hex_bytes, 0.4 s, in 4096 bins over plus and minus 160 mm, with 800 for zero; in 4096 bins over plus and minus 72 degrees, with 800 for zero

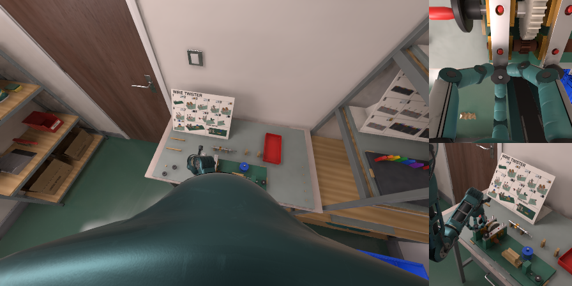R -90 788 265, 0 100 0, 75 -1 -66, 22, tips 0 -19 151, 16 9 151, -17 10 152. Base. Camera 912, 0 87 50, 100 0 0

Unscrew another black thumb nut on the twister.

8087F27FF7FF80A3FEE1880087A7A477A7B07648757B2764800800800
